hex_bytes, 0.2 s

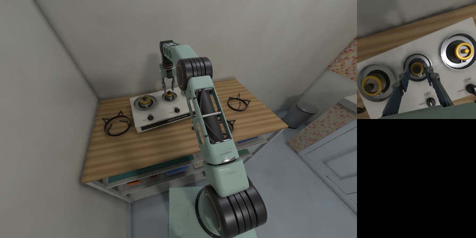R -69 496 724, -4 98 17, 96 -1 27, 44. Camera 1513, 0 75 66, 100 0 0

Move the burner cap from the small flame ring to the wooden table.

7E780487F800800800AE1
